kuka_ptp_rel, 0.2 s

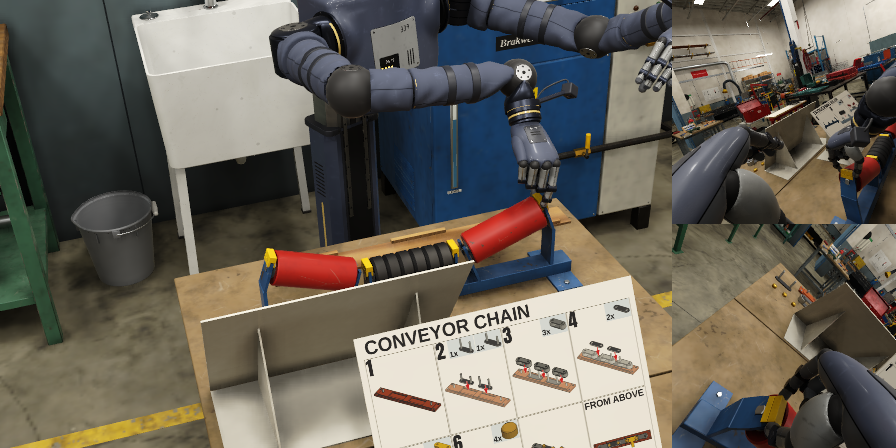R joints 97 19 -97 87 56 -90 89, 630 -79 179, 4 -10 -99, 93 -36 7, 15, tips 15 26 124, 15 67 125, 7 45 63, -10 43 56, -22 42 51. L joints 75 29 -30 55 107 -83 -32, 654 161 337, -9 -62 -78, -50 71 -50, 96, tips 15 12 123, 21 -106 124, 4 -106 125, -13 -107 122, -28 -104 102. Torso joints 709. Camera 1650 -1204 1079, -71 47 -53, 58 81 -7

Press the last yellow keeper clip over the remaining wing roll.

R: PTP_REL {A1 0.42, A2 0.27, A3 0.33, A4 0.53, A5 0.30, A6 -0.50, A7 -0.08}
R: GRIP(0.2)
L: PTP_REL {A1 -0.10, A2 0.12, A3 0.04, A4 0.38, A5 0.02, A6 0.06, A7 0.19}
